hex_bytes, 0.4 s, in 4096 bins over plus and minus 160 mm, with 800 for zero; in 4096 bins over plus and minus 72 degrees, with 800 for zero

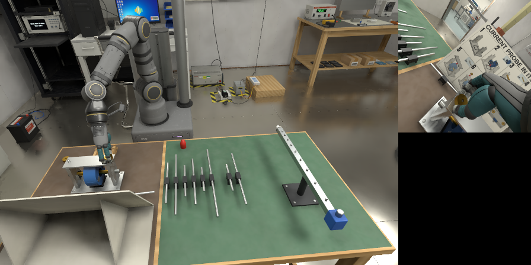R -315 506 553, 0 100 0, 18 0 -98, 23, tips 13 21 104, 18 57 105, 3 57 105. Base. Camera 637, -1 60 80, 100 2 0

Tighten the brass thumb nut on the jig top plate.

80680F7F0806804B9FF148198BE7B97F777A7D88037C57E4800800800
